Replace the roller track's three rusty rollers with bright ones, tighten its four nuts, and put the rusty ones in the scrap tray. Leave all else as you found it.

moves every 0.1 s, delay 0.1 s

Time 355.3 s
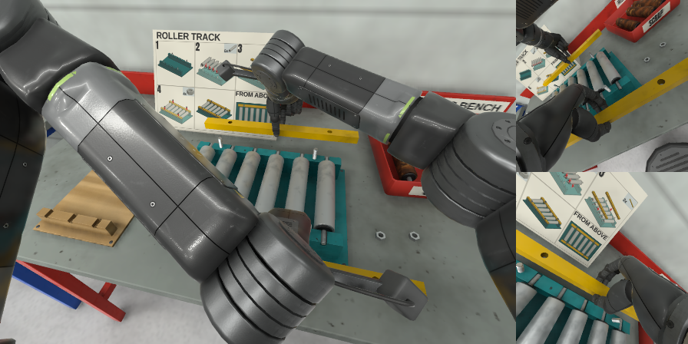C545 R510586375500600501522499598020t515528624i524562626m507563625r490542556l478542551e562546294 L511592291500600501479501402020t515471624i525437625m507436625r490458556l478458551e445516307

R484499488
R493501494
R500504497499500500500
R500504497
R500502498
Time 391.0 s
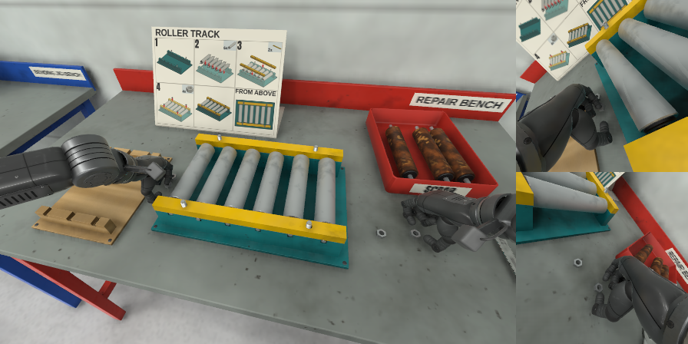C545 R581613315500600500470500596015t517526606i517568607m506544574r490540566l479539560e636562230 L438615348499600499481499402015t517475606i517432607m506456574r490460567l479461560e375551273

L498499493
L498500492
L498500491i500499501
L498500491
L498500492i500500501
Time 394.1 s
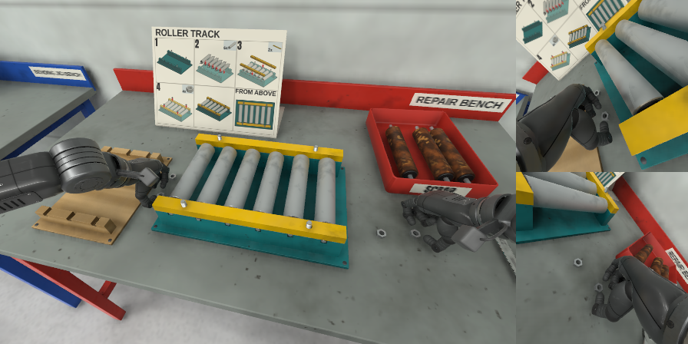C545 R581614315500600500471500596015t517526606i517568607m506544574r490540566l479539560e636562230 L437614344499600500478500402016t517475606i517432608m506456574r490460567l479461560e373552270

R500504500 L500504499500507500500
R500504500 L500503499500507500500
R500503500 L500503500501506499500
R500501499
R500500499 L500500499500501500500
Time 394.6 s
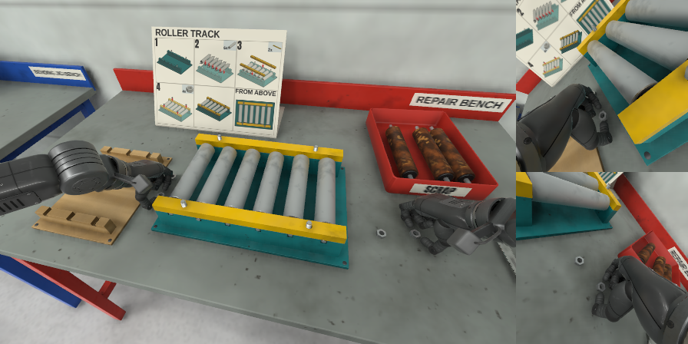C545 R581616316500600500471500596015t517526606i517568607m506544574r490540566l479539560e636563230 L437616345499600501467500406016t517475606i517432608m506456574r490460567l479461560e373552269

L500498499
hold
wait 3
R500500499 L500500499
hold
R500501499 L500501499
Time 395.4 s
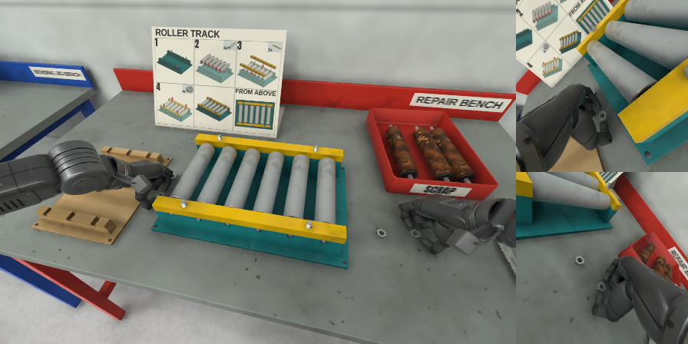C545 R581617316500600500470500596015t517526606i517568607m506544574r490540566l479539560e636563230 L437616345499600500466500406016t517475606i517432608m506456574r490460567l479461560e373552269

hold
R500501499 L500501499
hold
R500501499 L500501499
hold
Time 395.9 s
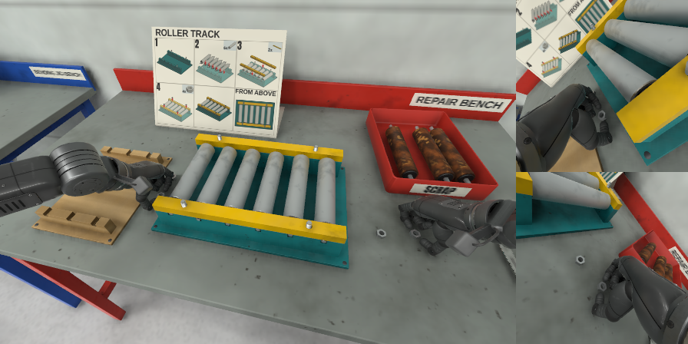C545 R581617316500600500471500596015t517526606i517568607m506544574r490540566l479539560e636563230 L437617345499600501466500406015t517475606i517432608m506456574r490460567l479461560e373552269

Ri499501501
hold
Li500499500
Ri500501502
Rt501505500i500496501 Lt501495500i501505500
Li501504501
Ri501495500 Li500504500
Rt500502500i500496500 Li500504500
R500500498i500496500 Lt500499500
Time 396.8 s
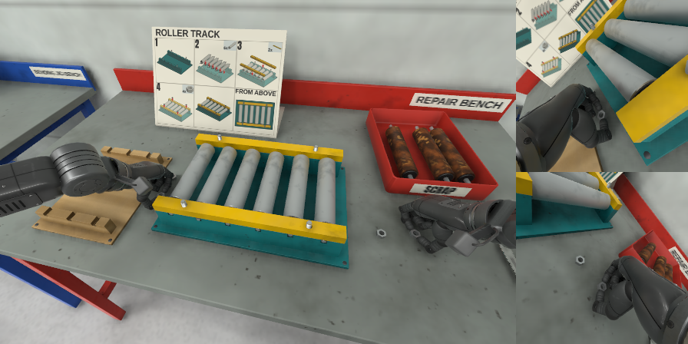C545 R581617316500600500471500596008t518531606i518563607m506543574r490540566l479539560e636563230 L437617345499600501466500406009t518470606i518436607m506456574r490460567l479461560e373552269

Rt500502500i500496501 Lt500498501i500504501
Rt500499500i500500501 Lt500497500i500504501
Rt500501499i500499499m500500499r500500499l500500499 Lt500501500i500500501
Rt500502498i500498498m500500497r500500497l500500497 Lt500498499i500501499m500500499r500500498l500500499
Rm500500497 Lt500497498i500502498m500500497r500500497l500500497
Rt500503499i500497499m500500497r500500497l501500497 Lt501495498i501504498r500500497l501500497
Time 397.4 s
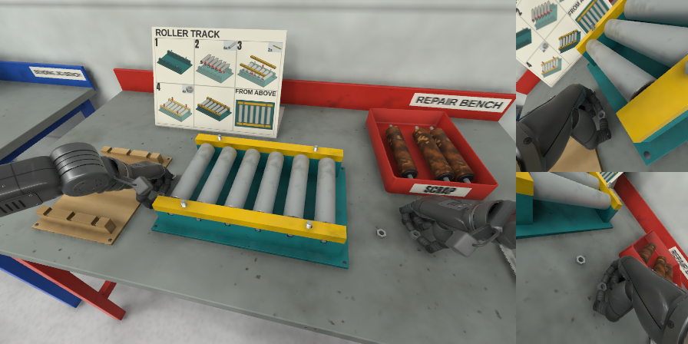C545 R581617315500600500470500596006t517532606i518561607m506544572r490540565l479539558e636563230 L437617345499600501466500406007t517469606i518439608m506456574r490460566l479461560e373552269

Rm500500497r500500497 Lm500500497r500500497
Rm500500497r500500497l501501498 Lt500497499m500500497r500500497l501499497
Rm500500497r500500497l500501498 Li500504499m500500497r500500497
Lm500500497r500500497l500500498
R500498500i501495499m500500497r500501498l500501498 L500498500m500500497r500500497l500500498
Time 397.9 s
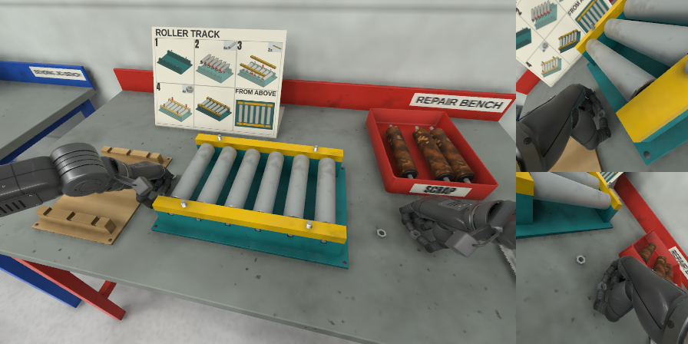C545 R581617315500600500470500596005t517533606i518561607m506544567r490540560l479540554e636563230 L437617345499600501466500406005t518468606i518439607m506456569r490460561l479460555e373552269

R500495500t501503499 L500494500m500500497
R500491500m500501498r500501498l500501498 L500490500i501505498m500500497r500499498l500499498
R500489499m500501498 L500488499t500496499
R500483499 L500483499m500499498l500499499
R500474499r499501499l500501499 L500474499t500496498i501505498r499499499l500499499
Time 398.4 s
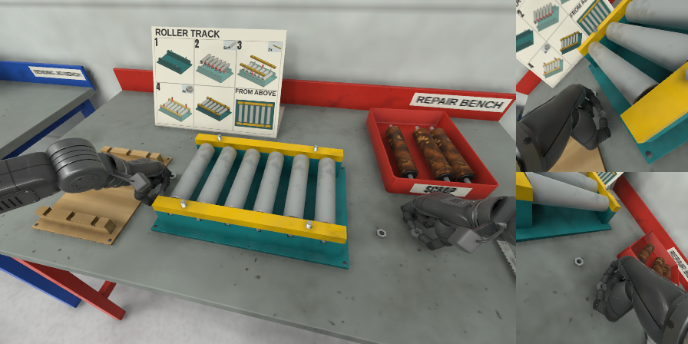C545 R581615315500600500471500596005t518532606i518561608m506545564r491541557l479541552e636563230 L436615345499600500466500406005t518468606i518440608m506456564r490459558l479460552e373552268

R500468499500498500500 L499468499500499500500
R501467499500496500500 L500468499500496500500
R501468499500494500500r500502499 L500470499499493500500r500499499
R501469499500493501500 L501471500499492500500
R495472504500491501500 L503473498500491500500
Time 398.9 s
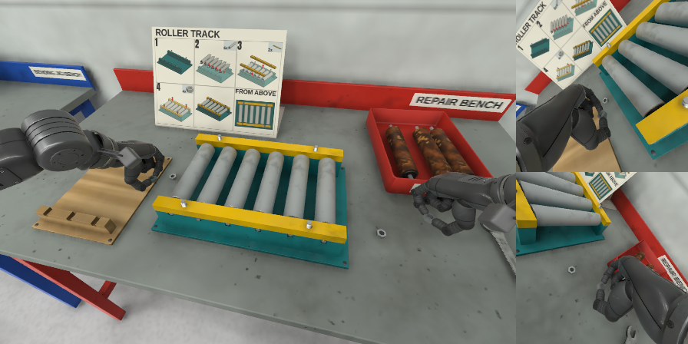C545 R581600315500600500466500594005t518532606i518561608m506545563r490542556l478542551e637559230 L436600345499600500471500404005t518467606i518440608m506455563r490458557l478459551e372550268

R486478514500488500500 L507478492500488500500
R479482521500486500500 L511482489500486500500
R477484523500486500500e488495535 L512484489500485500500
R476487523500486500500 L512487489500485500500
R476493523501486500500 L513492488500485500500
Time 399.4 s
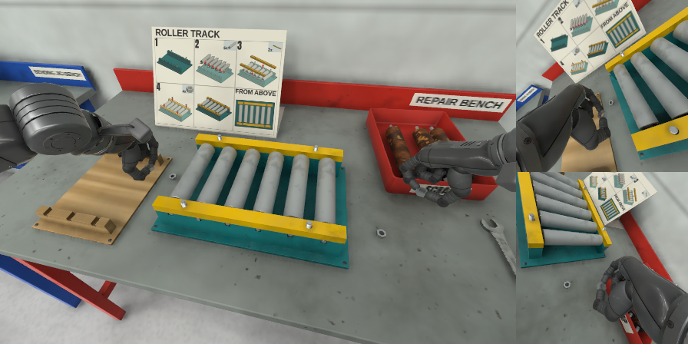C545 R574589323500600500446500584005t518532606i518560608m506545563r490543556l478542551e633557242 L440589341500600500493500400005t518467606i518440608m506455563r490458556l478459551e374547271

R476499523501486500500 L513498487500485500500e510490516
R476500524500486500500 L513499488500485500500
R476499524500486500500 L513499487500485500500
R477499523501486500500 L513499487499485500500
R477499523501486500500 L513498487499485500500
